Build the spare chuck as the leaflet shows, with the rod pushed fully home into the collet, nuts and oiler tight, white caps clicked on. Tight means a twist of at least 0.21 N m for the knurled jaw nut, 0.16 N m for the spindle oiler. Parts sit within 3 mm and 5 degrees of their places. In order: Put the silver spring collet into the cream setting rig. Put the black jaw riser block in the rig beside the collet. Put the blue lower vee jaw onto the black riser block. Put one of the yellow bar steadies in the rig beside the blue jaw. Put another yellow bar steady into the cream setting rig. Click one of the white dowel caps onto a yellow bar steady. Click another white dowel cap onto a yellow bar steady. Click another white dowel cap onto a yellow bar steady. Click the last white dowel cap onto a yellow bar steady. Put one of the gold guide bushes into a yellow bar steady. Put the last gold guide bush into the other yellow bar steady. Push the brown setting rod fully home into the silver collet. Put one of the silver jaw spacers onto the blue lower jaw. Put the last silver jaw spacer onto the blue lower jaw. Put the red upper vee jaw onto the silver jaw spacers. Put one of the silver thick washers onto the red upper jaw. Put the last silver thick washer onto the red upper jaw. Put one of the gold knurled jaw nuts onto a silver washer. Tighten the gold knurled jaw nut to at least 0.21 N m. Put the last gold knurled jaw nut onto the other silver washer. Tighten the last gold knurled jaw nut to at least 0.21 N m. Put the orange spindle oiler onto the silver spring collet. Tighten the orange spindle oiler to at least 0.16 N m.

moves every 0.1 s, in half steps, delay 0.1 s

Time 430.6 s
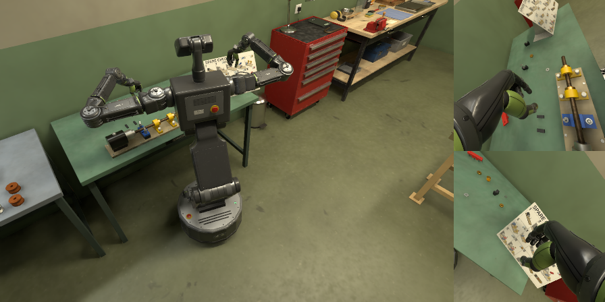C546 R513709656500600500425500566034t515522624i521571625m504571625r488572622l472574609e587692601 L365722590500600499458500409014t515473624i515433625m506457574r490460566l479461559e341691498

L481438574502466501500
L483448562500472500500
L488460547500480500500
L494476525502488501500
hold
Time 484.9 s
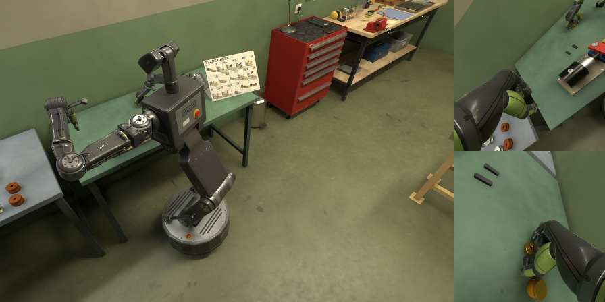C546 R348787651500600500408500460026t517518607i516575608m506543574r490540566l479539560e434728629 L316710496500600500548500412014t515473624i515433625m506457574r490460566l479461559e356687409

hold
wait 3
R502500499
R502502499
R502504499
R502506499
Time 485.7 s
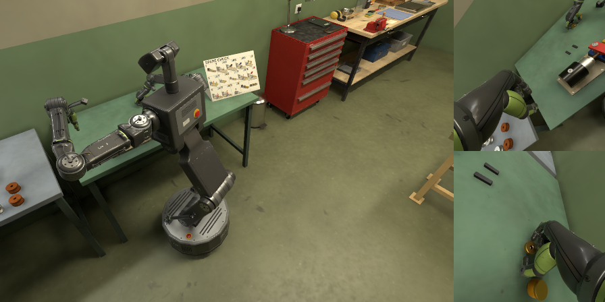C546 R348788651500600500408500460026t517518607i516575608m506543574r490540566l479539560e434728629 L315710496500600500548500412014t515473624i515433625m506457574r490460566l479461559e356687409

R503506498
R503506498498498501500
R503504501
R502506499
R502498499i500501500
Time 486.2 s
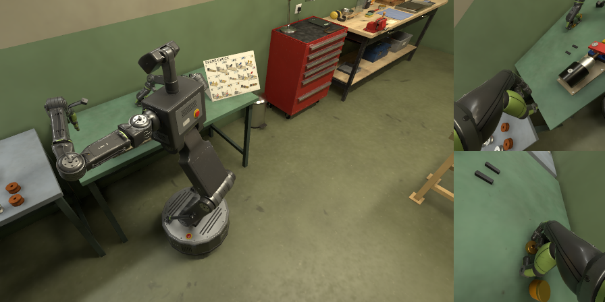C546 R348789651499600500409499459025t517518606i516575607m506543574r490540566l479539560e433728628 L316710496500600500548500412014t515473624i515433625m506457574r490460566l479461559e356687409

hold
R503498501
hold
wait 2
Rt500505500i500495500
hold
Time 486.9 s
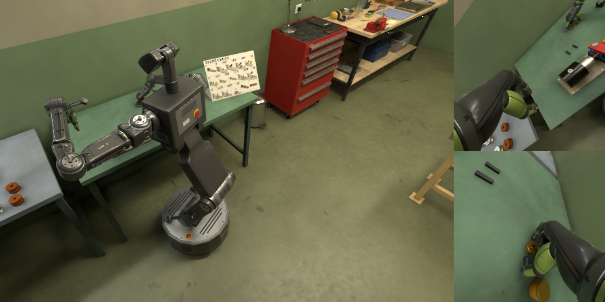C546 R348789651500600500409500459026t517519607i516576608m506543574r490540566l479539560e433728628 L316710496500600500548500412014t515473624i515433625m506457574r490460566l479461559e356687409

Ri500495500
Ri500495500
Ri500495500
Rt501502500i501495500
Rt501503500i501495500
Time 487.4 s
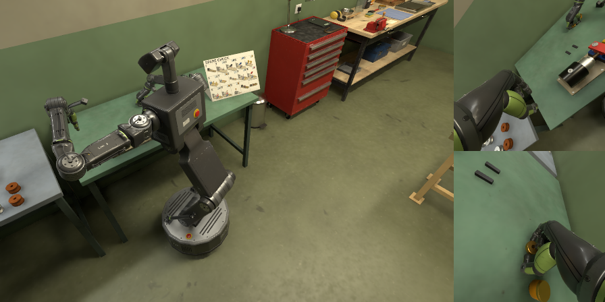C546 R348789651500600500409500459016t517524607i517567608m506543574r490540566l479539560e433728628 L315710496500600500548500412014t515473624i515433625m506457574r490460566l479461559e356687409

Ri500501500
Rt500502499i500497499m500500499l500500499
R504500500t500506497i501494497m500500497r500500497l500500498
Rt500508497i502490496l501500497
Rm500500497r500500497
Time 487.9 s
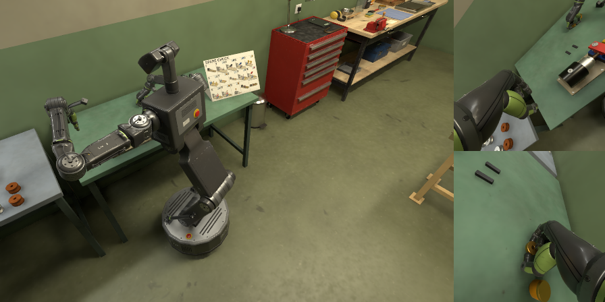C546 R348789651500600500409500459013t517526606i518565607m506543572r490540563l479539558e433728628 L315710496500600500548500412014t515473624i515433625m506457574r490460566l479461559e356687409

Rt500509497i501490496m500500497r500500497l501501497
Rt501509497m500500497
Rm500500497r500500497l500500498
R502500499m500500497r500501497l500500498
hold
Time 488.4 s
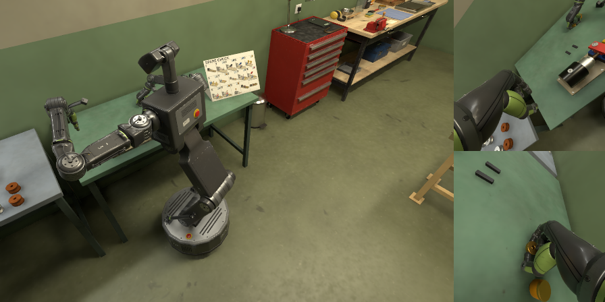C546 R348789651500600500409500459012t517527606i517565607m506543567r490540559l479539554e433728628 L316710496500600500548500412014t515473624i515433625m506457574r490460566l479461559e356687409

Rm500500497r500501498l500501498
hold
hold
R502468496m500501498r500501499l500501499
R504442488
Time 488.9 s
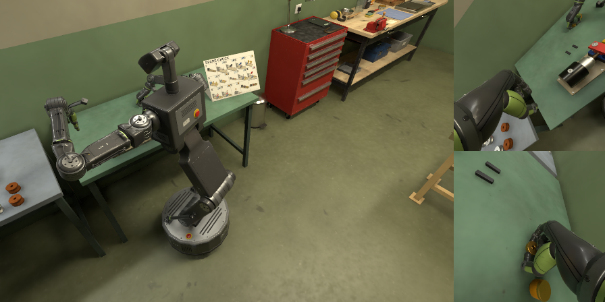C546 R348787650500600500409500459012t518527607i517565608m506544564r490541557l478541552e434728629 L315710496500600500548500412014t515473624i515433625m506457574r490460566l479461559e356687409

R510436462500498500500
R518446429500494500500i502490496m500501500r499501499l500501499
R521454410500492500500
R520460409500490500500
R519462407500490500500
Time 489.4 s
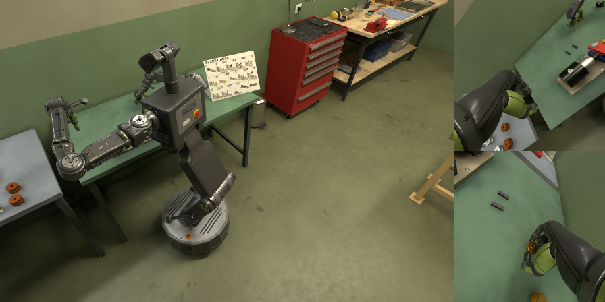C546 R352772629500600501412500453013t518527606i518565608m506545563r490543556l478542551e445727633 L316709496500600500548500412014t515473624i515433625m506457574r490460566l479461559e356687409

R520464406499492498500
R520468406499492498500
R519470404498490501500e507498503
R521474403498490501500
R522476405500490500500
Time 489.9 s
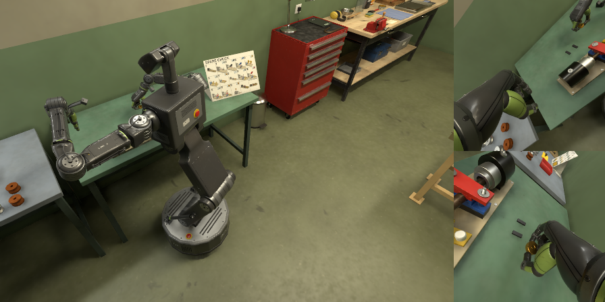C546 R357765606500600501415500447013t518527606i518565608m506545563r490543556l478542551e449727634 L315710496500600500548500412014t515473624i515433625m506457574r490460566l479461559e356687409

R521478403499490498500
R520482402499492498500
R520484402500492500500
R522486405498490501500
R520486420498492501500
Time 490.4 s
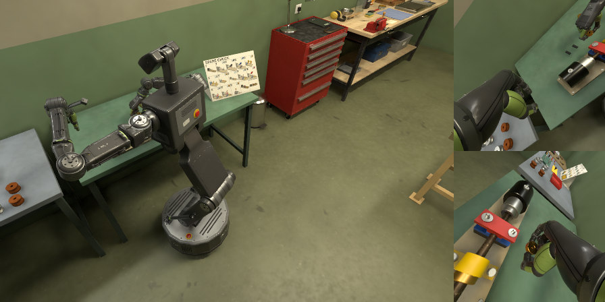C546 R362761579500600500420500440013t518527606i518565608m506545563r490543556l478542551e443731631 L315710496500600500548500412014t515473624i515433625m506457574r490460566l479461559e356687410

R515490440499494498500
R507492470
R505496492
R503498501
hold
hold
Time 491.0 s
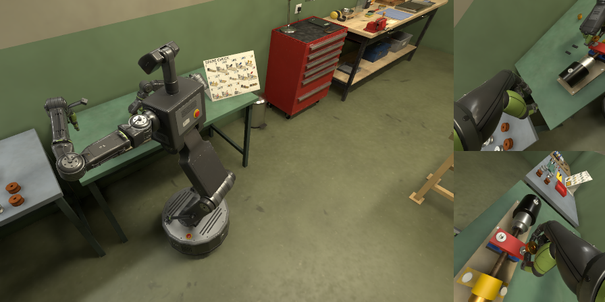C546 R364760571501600500422500438013t518527606i518565608m506545563r490543556l478542551e440732629 L315710496500600500548500412014t515473624i515433625m506457574r490460566l479461559e356687410

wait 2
R503502501501500502500
R504506500
R504508500
R504508500
R504508500
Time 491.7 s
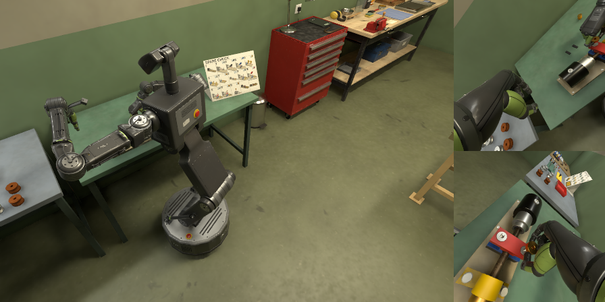C546 R364762570500600500422500438013t518527606i518565608m506545563r490543556l478542551e441733629 L315710496500600500548500412014t515473624i515433625m506457574r490460566l479461559e356687410

R503508501
R503508501
R503506501
R503506501
R501506502
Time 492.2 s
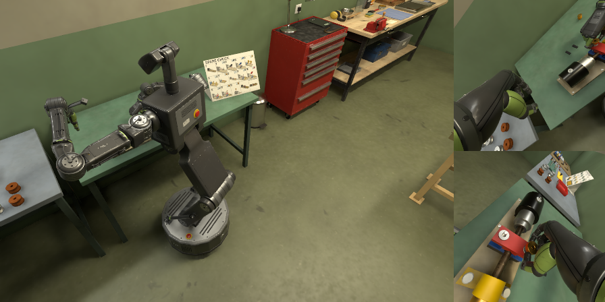C546 R364764570500600500422500438013t518527607i518565608m506545563r490543556l478542551e441734628 L315710496500600500548500412014t515473624i515433625m506457574r490460566l479461559e356687410

R503498501
hold
hold
hold
hold
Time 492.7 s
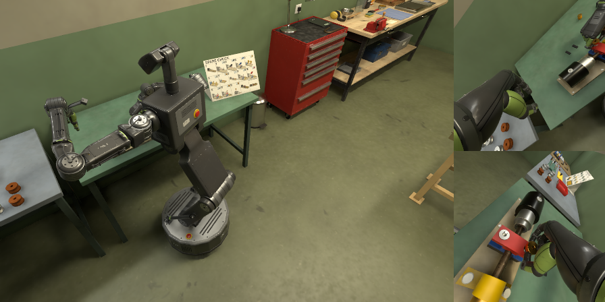C546 R364764570500600500422500438013t518527607i518565608m506545563r490543556l478542551e442734628 L315710496500600500548500412014t515473624i515433625m506457574r490460566l479461559e356687410

hold
R501498502500502500500
R501498502500516500500
R501498502500530500500
R501498502500534500500
R501498502500536500500
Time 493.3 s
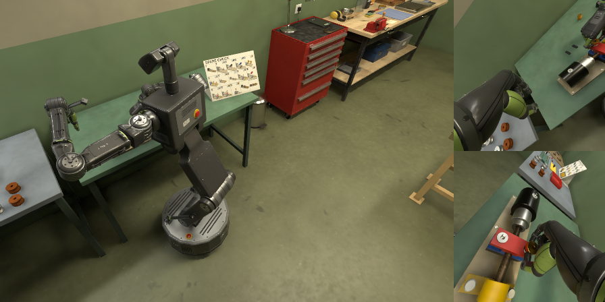C546 R364764570500600500412500453013t518527607i518565608m506545563r490543556l478542551e442736627 L316710496500600500548500412014t515473624i515433625m506457574r490460566l479461559e356687410

R501500502500536500500
R501500502500536500500
R502500503500536500500
R504500502502534499500
R504500502502522499500
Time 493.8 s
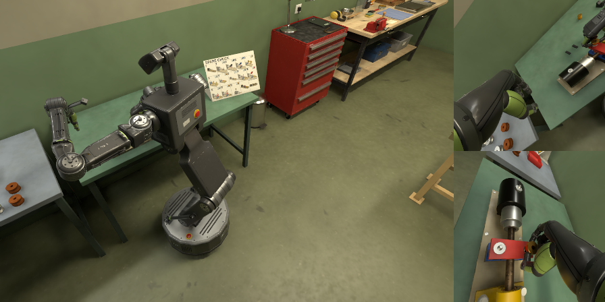C546 R364764570500600500401500485013t518527607i518565608m506545563r490543556l478542551e441740623 L315710496500600500548500412014t515473624i515433625m506457574r490460566l479461559e355687410

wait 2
Rt499506498i501492497
Rt499502499i500497499
Rt500499500i500501500
Rt500497500i500503500
R501500502t500496500i500503500
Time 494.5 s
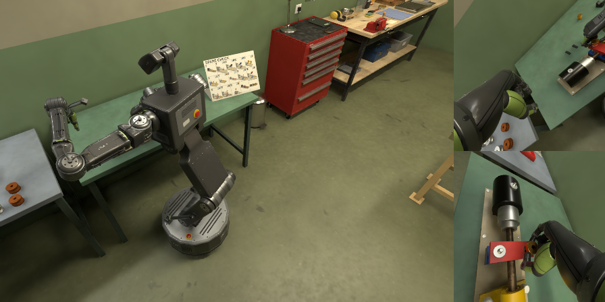C546 R364764570501600501401501488015t518526607i518568608m506545563r490543556l478542551e441740623 L315710496500600500548500412014t515473624i515433625m506457574r490460566l479461559e355687410

hold
R502498496
R508496481t499500500m500499505r500500503l501498504
R512496469i499501500m500498507r500499504l500499503
R519496477500498500500m500498508r500498507l501498506
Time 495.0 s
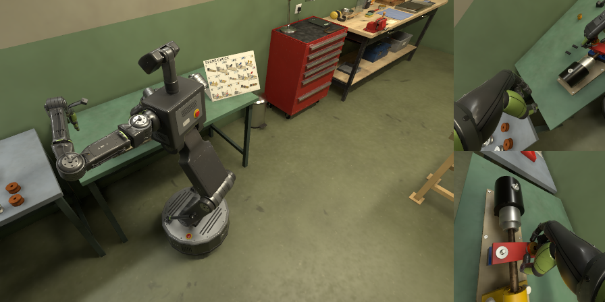C546 R365764567501600500401501488018t517523607i518570608m506544567r490542559l478541553e439742621 L315710496500600500548500412014t515473624i515433625m506457574r490460566l479461559e356687410

R523498500t500501500m500500506r500499504l500499503
R514500543500498500500r500501503l500500503
R497498572m500500502r500500502l500500502
R471500560502498499500r500500502
R462500514i500493498m500500501
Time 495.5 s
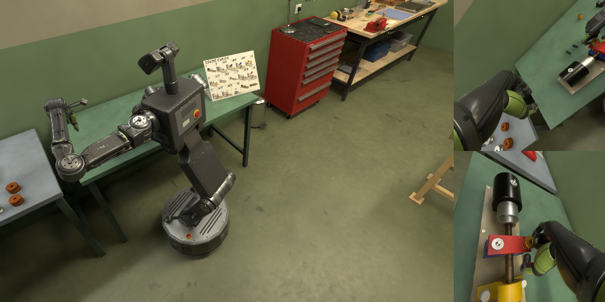C546 R364764576501600501401501485018t517524607i517572608m506543574r490541564l478540558e444738626 L315710496500600500548500412014t515473624i515433625m506457574r490460566l479461559e355687410

R475498459498498501500i500498500r500500501l501500501
R505498427r500499501
R534498444501496502500
R542498481t506504499
R527498540500498500500
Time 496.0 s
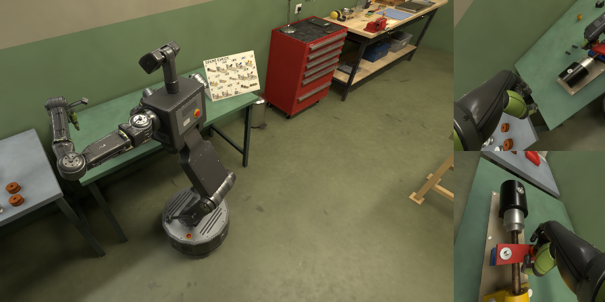C546 R367764567500600501401500483018t517524607i517570608m506544574r490540566l479540559e441741622 L316710496500600500548500412014t515473624i515433625m506457574r490460566l479461559e356687410

R498498571
R471500560502500499500t500499500i500498499
R461500516500498500500i500494498
R478498460i500499499
R508498428500498500500r500500501
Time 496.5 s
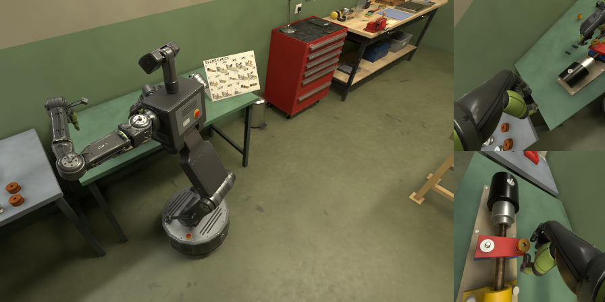C546 R361764573501600501402501481019t515522607i517569607m506544574r490540566l479540559e440739624 L315710497500600500548500412014t515473624i515433625m506457574r490460566l479461559e355687410

R536498443
R542498481498498501500t506504498e527500509
R525498541500498500500t501502499e543478532
R495498573500498500500t500501500
R468500559502498499500
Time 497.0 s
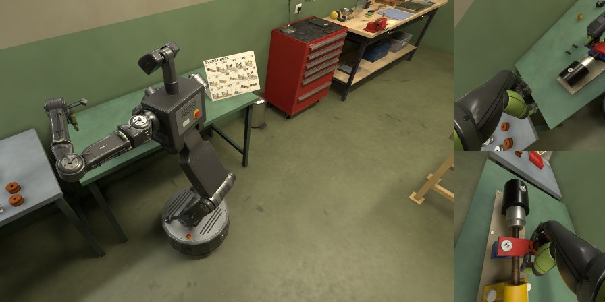C546 R366764573500600501402500478020t517524606i517575608m506544574r490540566l479540559e445738626 L315710495500600501548500412014t515473624i515433625m506457574r490460566l479461559e356687409

R462500514i500494499
R480498459i500499500
R510498428501498502500
R539498444499496503500
R545498482t507503499
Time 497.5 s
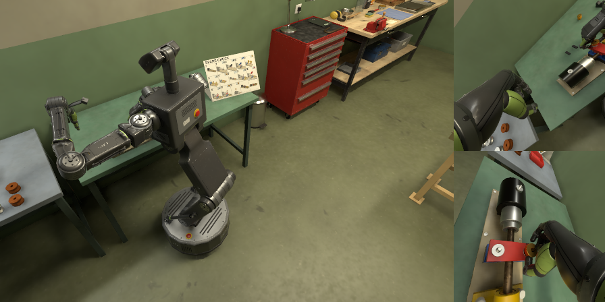C546 R365764567500600500403500476018t516523607i517570607m506544574r490540566l479540559e440740623 L316709497500600500548500412014t515473624i515433625m506457574r490460566l479461559e356687410

R523500542500498500500t502501499
R492498572
R465498558502500499500t499500500
R460500515499498498500i500494499
R481498457
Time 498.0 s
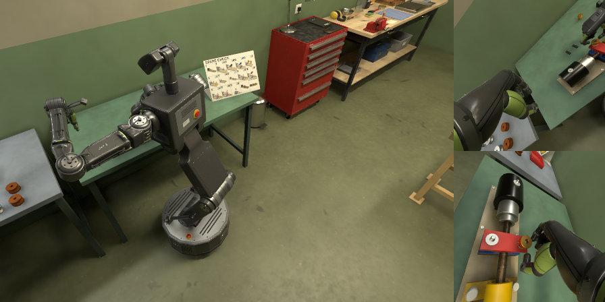C546 R361765575501600500404501473018t517524606i517570608m506544574r490540566l479540559e442737626 L315710497500600500548500412014t515473624i515433625m506457574r490460566l479461559e355687410

R512498427501498502500
R540498446
R546498486500498500500t506504499i500501500
R521500543500498500500t502502500
R493498574
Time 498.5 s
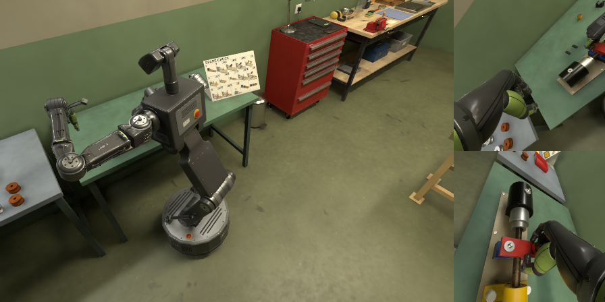C546 R367764569500600500404500471018t518524606i517572608m506544574r490540566l479540559e444738626 L315710495500600501548500412014t515473624i515433625m506457574r490460566l479461559e356687409

R488498566500500500500t499500500
Ri500493499
R503498505500500500500
Ri500499500
R499496494
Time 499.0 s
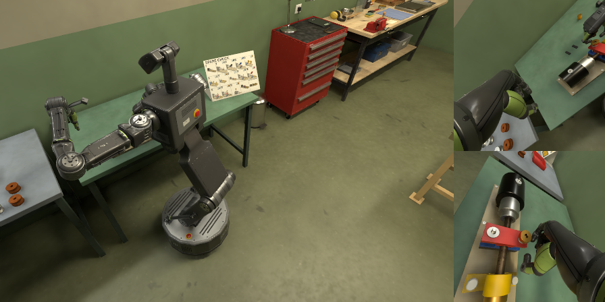C546 R366765577501600500404501471017t517524606i517569608m506544574r490540566l479540559e447736629 L316710497500600500548500412014t515473624i515433625m506457574r490460566l479461559e356687410

R478496487i500501500
R461498474
R481498449501498502500
R515498432503496501500
R541498445t506501500
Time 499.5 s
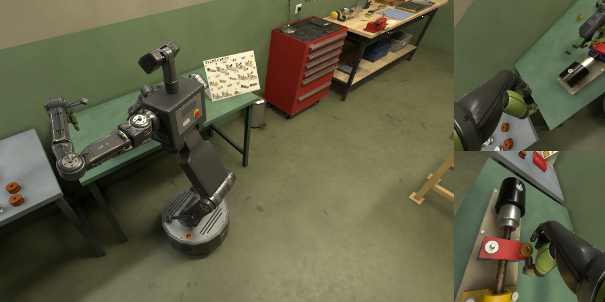C546 R364764567500600501405501469020t513522607i517570608m506544574r490540566l479540559e439738624 L316709498500600500548500412014t515473624i515433625m506457574r490460566l479461559e355687410

R545498482498498501500t508503499
R519500540500498500500
R487498568t500500499
R463498550500498500500e492478514
R460500510t499500500i499495499
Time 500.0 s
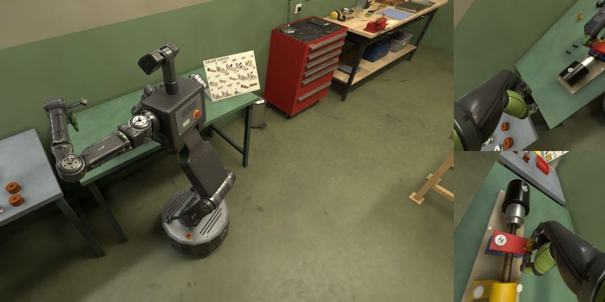C546 R363764574501600501406501467019t517524606i517571608m506544574r490540566l479540559e444736628 L315710496500600500548500412014t515473624i515433625m506457574r490460566l479461559e355687409

R485498455500498500500i500498499
R518498429500498500500
R544496445498496501500t505502500
R546496484t508504498i500501500
R518500541502498499500t502502499
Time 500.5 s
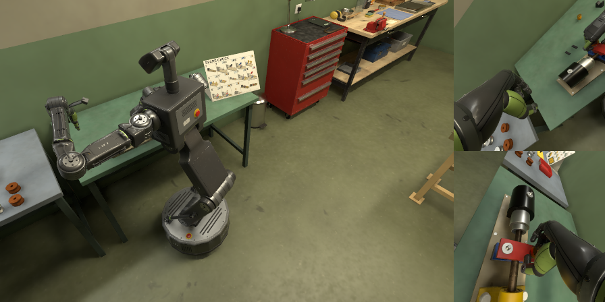C546 R367764566500600501406501465018t517524607i517569607m506544574r490540566l479540559e442738626 L316710496500600500548500412014t515473624i515433625m506457574r490460566l479461559e356687409

R484498570500498500500t500501500
R462498549500498500500t499500500
R459500509500498500500i499495499
R487500454i500498500
R520498429501498502500
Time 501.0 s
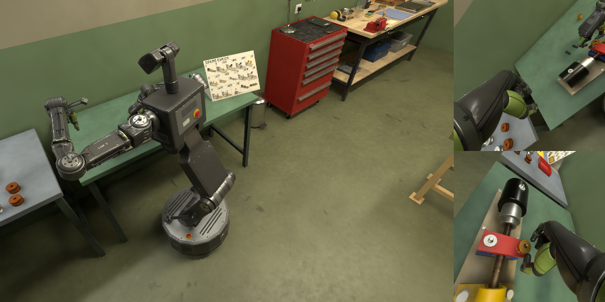C546 R361765571501600502407501463020t510522607i517570607m506544574r490540566l479540559e439736626 L315710497500600500548500412014t515473624i515433625m506457574r490460566l479461559e355687410

R545496447498496501500
R546498484i500501500
R515500540500498500500t503501500
R482498567t501500500
R460498545500498500500i500499500
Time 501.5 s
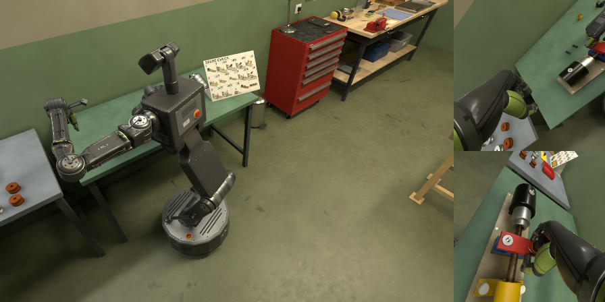C546 R365764572500600501408500460020t517524606i517574608m506544574r490540566l479540559e445735628 L315710495500600501548500412014t515473624i515433625m506457574r490460566l479461559e356687409

R457500507
R489500455500498500500
R526498431
R548496448498496501500
R546496484t507503499
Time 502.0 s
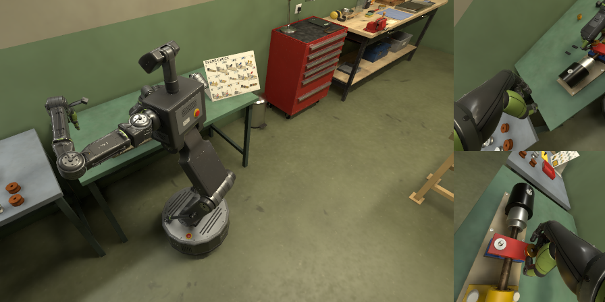C546 R366765566500600500409500458019t516523607i517570608m506544574r490540566l479540559e440737625 L316709497500600500548500412014t515473624i515433625m506457574r490460566l479461559e356687410

R514498543502498499500
R479498569t500501500
R457500545500498500500t499500500
R458502504500498500500
R491498454
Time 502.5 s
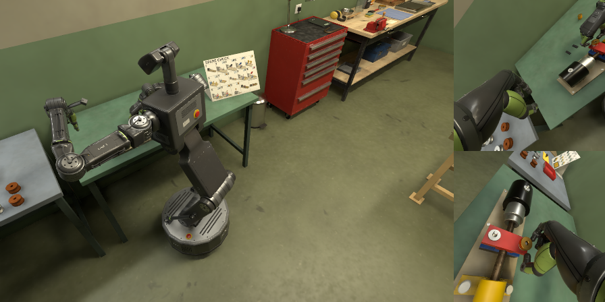C546 R360765574501600501410501456017t517524606i517570608m506544574r490540566l479540559e441735627 L315710497500600500548500412014t515473624i515433625m506457574r490460566l479461559e355687410

R527496432501498502500
R546498449498496501500t505501500
R543498486t508503498e529496513
R509498539500498500500
R480498563
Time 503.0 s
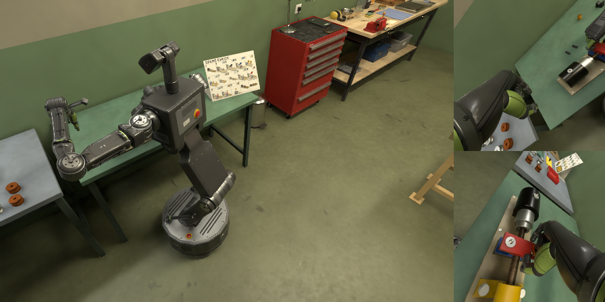C546 R366765570500600501412500453018t517524606i517572608m506544574r490540566l479540559e444735628 L316710495500600501548500412014t515473624i515433625m506457574r490460566l479461559e356687409

R479498550
hold
Rt500500501
hold
R503498498
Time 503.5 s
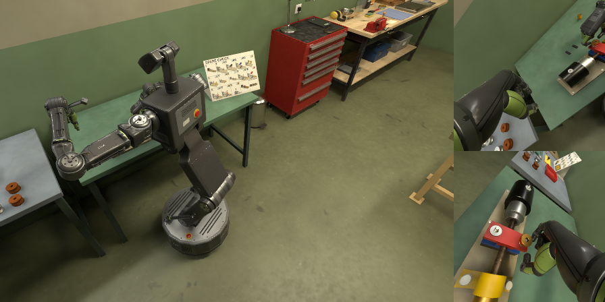C546 R364765575500600501411501454017t517524607i517570608m506544574r490540566l479540559e445733630 L316710496500600500548500412014t515473624i515433625m506457574r490460566l479461559e356687410

hold
R493500497500498500500
R478500490
R482500471500498500500
R514500445
